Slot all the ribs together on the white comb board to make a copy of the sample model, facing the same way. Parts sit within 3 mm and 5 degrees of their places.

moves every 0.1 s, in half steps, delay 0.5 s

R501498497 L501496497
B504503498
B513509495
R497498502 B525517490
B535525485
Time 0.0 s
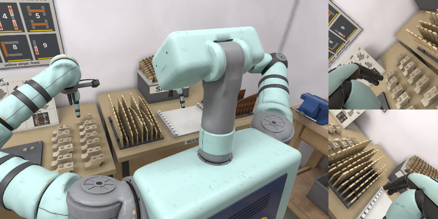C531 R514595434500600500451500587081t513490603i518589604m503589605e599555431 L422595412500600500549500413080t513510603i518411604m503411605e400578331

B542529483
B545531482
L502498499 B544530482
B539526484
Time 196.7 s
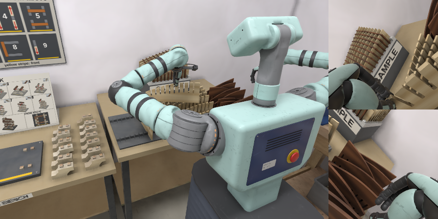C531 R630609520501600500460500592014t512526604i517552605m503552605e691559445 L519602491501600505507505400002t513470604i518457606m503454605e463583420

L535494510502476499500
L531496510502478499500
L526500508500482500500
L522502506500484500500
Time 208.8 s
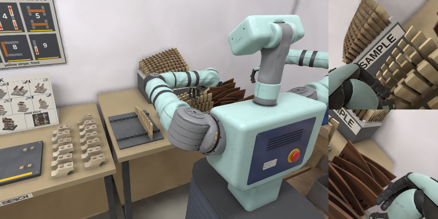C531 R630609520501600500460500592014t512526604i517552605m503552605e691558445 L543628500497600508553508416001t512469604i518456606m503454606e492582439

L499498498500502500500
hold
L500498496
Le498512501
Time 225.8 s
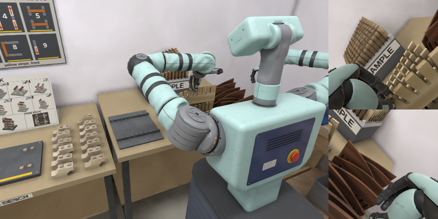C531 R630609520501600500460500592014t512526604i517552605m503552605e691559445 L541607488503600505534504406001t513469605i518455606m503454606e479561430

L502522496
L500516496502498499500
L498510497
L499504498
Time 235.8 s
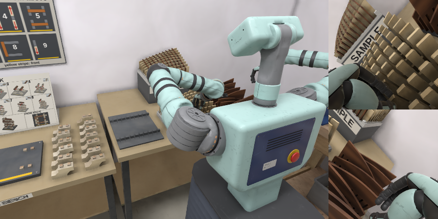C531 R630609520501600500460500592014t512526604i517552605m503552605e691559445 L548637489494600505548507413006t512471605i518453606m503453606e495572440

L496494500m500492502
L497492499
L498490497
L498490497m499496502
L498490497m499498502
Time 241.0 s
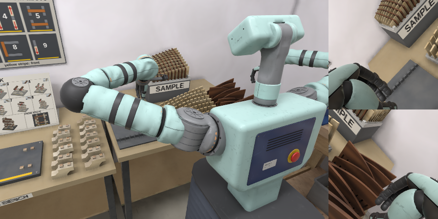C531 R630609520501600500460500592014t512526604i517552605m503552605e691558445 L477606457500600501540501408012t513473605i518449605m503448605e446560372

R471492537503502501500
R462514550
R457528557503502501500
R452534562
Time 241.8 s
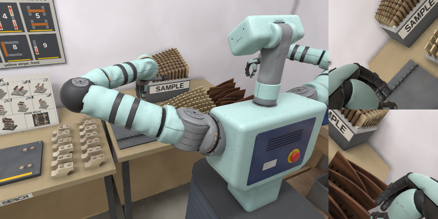C531 R622603530500600500461500592012t512527604i517551605m503551605e686561455 L477606457500600501540501408012t513473605i518449605m503448605e446560372

R456536555504502502500
R461536548504502500500
R467534539504502500500
R472530532
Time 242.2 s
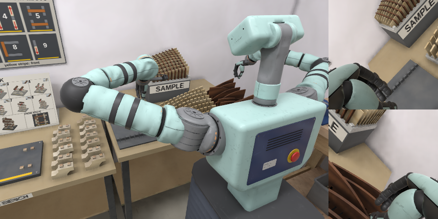C531 R611611545500600501463499593012t512527604i517551605m503551605e676568470 L477606457500600501540501408012t513473605i518449605m503448605e446560372

R479524524
R485520518
R489514513503502501500
R492506507
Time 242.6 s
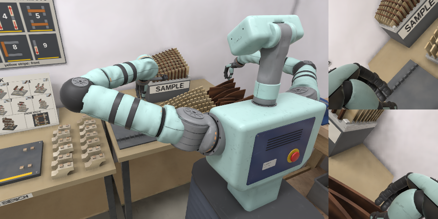C531 R602620557500600502464498593012t512527604i517551605m503551605e664576480 L477606457500600501540501408012t513473605i518449605m503448605e446560372

R497502502
hold
R501496497
hold
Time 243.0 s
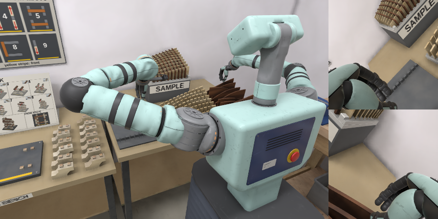C531 R597625562499600503464497593012t512527604i517551605m503551605e657580484 L477606457500600501540501408012t513473605i518449605m503448605e446560371

hold
hold
R501500497
R501504497e498498501
R503506498
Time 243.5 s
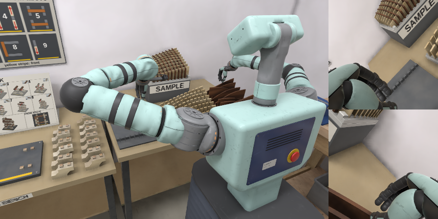C531 R597626563499600504465496594012t512527604i517551605m503551605e656581485 L477606457500600501540501408012t513473605i518449605m503448605e446560371

R503508498
R502506499
R502508499
R502508499503500501500
R501510497
R501508497
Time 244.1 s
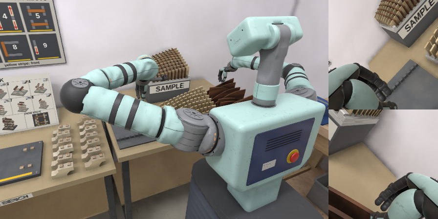C531 R597628563499600504465496594012t512527604i517551605m503551605e656581485 L477606457500600501540501408012t513473605i518449605m503448605e446561372

R501508497
R501510497
R501506497
hold
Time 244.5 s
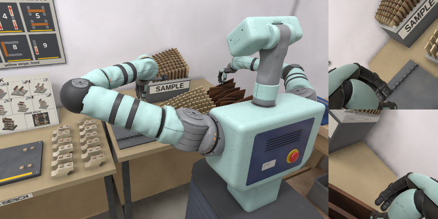C531 R597630564499600505465495594012t512527604i517551605m503551605e656582485 L477606457500600501540501408012t513473605i518449605m503448605e446561371

R501498497
hold
Ri500499500
Rt500505500i500495500m500496500
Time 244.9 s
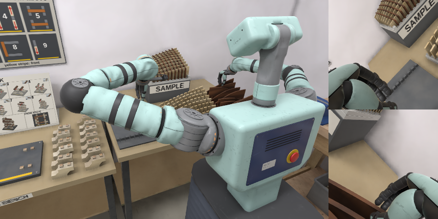C531 R597633564499600505465495593012t512527604i517551605m503551605e656583485 L477606457500600501540501408012t513473605i518449605m503448605e446561371

hold
Rt500505500i500494500m500496500
Rt500505500i500494500m500495500
Rt501500500i500499500
Rt501503499i500497499m500500499
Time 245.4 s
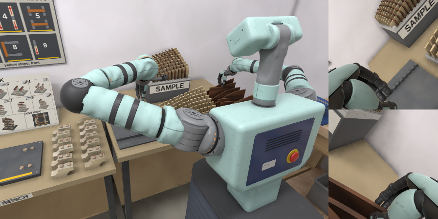C531 R597633564499600505465495594012t512527604i517551605m503551605e656584485 L477606457500600501540501408012t513473605i518449605m503448605e446561371

Rt501508497i500495498m500500499
Rt501511496i500494497m500500499
Rm500498499
Ri499493497
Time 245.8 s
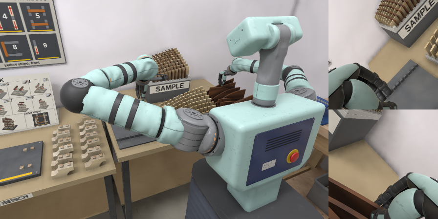C531 R597633564499600505465495593003t512530605i518546606m503547606e656584485 L477606457500600501540501408012t513473605i518449605m503448605e446561371

Rm500497499
hold
hold
hold
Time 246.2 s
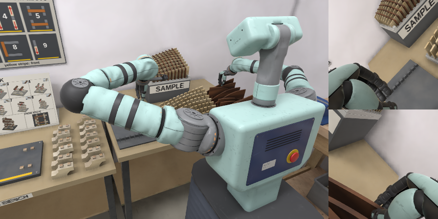C531 R597633564499600505465495594002t513532604i518546606m503547605e656584485 L477606457500600501540501408012t513473605i518449605m503448605e446561371

hold
R501492497
R501488497
R501482497
R501476497
R501470497
R501466497500498500500
R501460497
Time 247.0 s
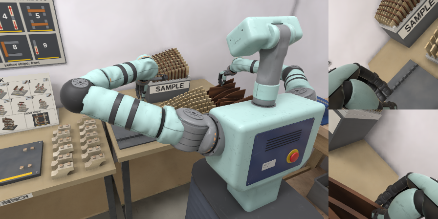C531 R597633564499600505465495594002t513532604i518545606m503547605e656583485 L477606457500600501540501408012t513473605i518449605m503448605e446561371

R501454497
R500446496
R500442496
R500440496
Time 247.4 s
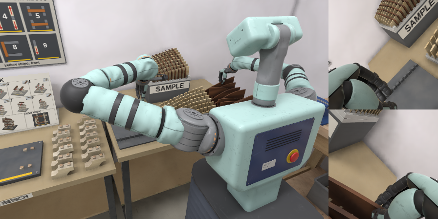C531 R597629564499600505465495593002t513532604i518545606m503547605e656582485 L477606457500600501540501408012t513473605i518449605m503448605e446561371

R500440496500498500500
R498440497
R498444497500498500500
R498450492500496500500
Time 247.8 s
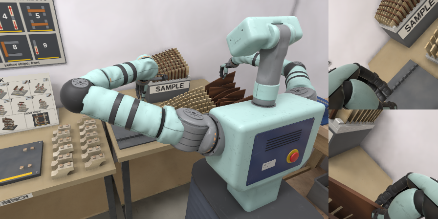C531 R597620564499600505464495593002t513532604i518545606m503547605e656578485 L477606457500600501540501408012t513473605i518449605m503448605e446561371

R496456489500494500500
R494464490500494500500
R493472488500492500500
R495480487500492500500
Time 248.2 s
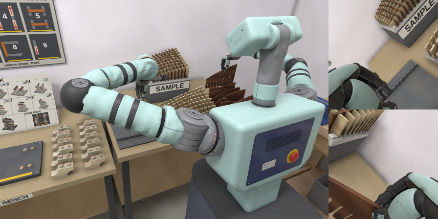C531 R597607563499600505463495593002t513532604i518545606m503547605e656573485 L477606457500600501540501408012t513473605i518449605m503448605e446561371

R497486490500494500500
R499490494
hold
hold
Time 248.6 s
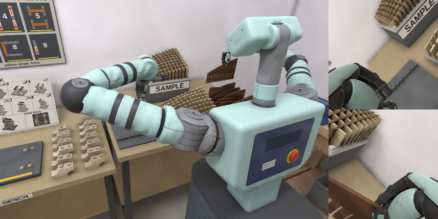C531 R596598562498600505460495591002t513532604i518545606m503547605e655570484 L477606457500600501540501408012t513473605i518449605m503448605e446561371

Rt500508498
hold
hold
hold
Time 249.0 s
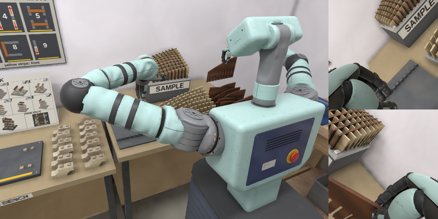C531 R595595560498600504455495589002t513532604i518545606m503547605e655569484 L477606457500600501540501408012t513473605i518449605m503448605e446561371

hold
hold
R500496496500498500500
R498494492500496500500
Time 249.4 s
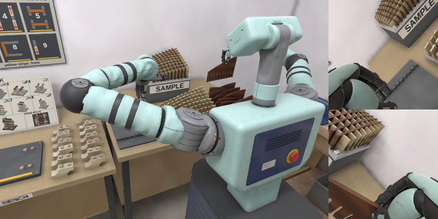C531 R595595560498600504456495589002t512531605i518545605m503547605e655569484 L477606457500600501540501408012t513473605i518449605m503448605e446561371

R496490489500494500500
R495488487500490500500e499492498
R493488483500488500500
R489488481500486500500
R486492480500484500500
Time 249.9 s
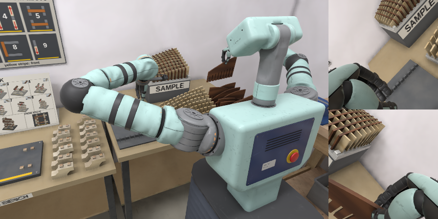C531 R595595560498600504455495589002t512531605i518545605m503547605e655569484 L477606457500600501540501408012t513473605i518449605m503448605e446561371

R484492477500480500500t501509497i500494498m501496498
R482494473500478500500
R482496469500476500500
R479496464500472500500
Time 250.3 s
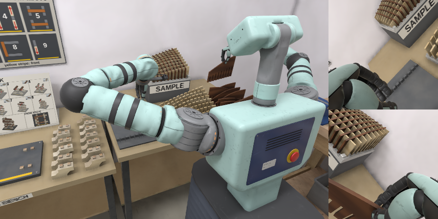C531 R593594558498600504449495586002t512531605i518545605m503547605e656568484 L477605457500600501540501408012t513473605i518449605m503448605e446560371

R478496462500472500500
R477494465500472500500
R478494466500470500500
R477496465499470498500
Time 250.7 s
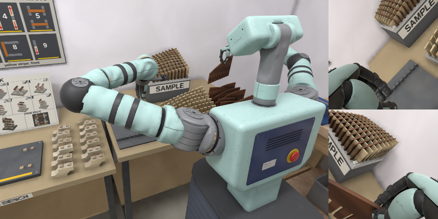C531 R590593553498600504437495577002t512531605i518545606m504547605e656568483 L477606457500600501540501408012t513473605i518449605m503448605e446560371

R476494463499472498500
R476492463500470500500
R478492462500470500500
R479494464498472501500
